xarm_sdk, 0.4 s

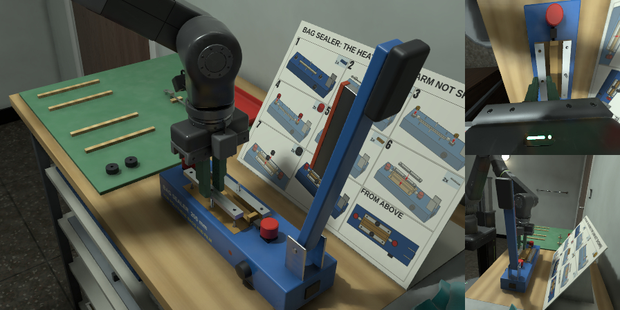R 272 506 98, 0 0 -100, -9 100 0, 15. Base. Camera 816 198 571, -70 45 -55, 53 85 1
arm.set_servo_cartesian([272.4, 505.7, 97.7, -180.0, 0.0, -174.9])
arm.set_gripper_position(118)
base.move(0.0, 0.0, 0.0)

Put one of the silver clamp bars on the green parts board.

arm.set_servo_cartesian([272.8, 505.2, 102.1, -180.0, 0.0, -174.8])
arm.set_gripper_position(2)
